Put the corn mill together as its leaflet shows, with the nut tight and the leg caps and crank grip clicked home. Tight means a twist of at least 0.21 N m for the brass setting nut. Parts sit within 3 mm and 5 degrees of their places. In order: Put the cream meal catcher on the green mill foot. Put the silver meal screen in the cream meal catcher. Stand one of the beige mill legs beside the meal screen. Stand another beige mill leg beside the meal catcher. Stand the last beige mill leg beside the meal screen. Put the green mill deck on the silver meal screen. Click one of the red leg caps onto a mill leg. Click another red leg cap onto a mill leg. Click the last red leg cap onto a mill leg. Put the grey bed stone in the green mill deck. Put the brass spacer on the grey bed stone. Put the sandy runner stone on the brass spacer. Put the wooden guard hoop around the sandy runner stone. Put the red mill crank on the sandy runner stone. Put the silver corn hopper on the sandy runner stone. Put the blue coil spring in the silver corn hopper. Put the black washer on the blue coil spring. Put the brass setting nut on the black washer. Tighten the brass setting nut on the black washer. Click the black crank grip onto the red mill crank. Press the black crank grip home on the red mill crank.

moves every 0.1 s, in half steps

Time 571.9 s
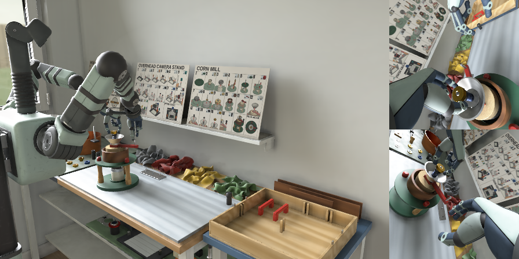C515 R435597590500600500503500600039t513513605i520565606m505565605r492534555e437519500 L406600623500600500402500480019t512483604i513439606m506463558r492465552e318529634

Lt503491498i499510498
Lt501487498i501513498
Lt498489498i502512498
Lt498490498
Lt497490498i503512498
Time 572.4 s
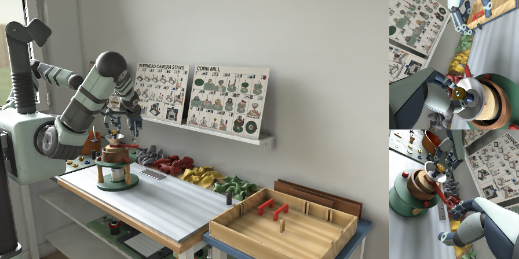C515 R435597590500600501503499600039t513513605i520565606m505565605r492534555e437519500 L406600623500600500402500480014t512479604i512442606m506463558r492465552e318529634

Lt496489498i504512497
Lt495488498i505513497
Lt495487498i505513497
Lt496486498i504514497
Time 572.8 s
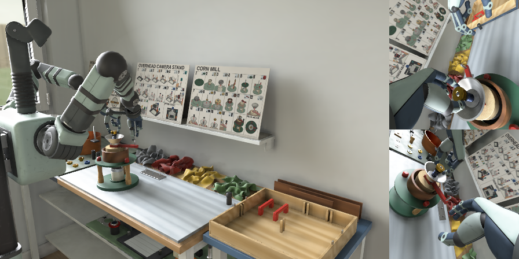C515 R435597590500600501503499600039t513513605i520565606m505565605r492534555e437519500 L406600623500600500402500480012t507478604i519443606m506463558r492465552e318529634

Lt498485498i503514497
Li501514497
Lt496497500i504503500
Lt495501500i504500500
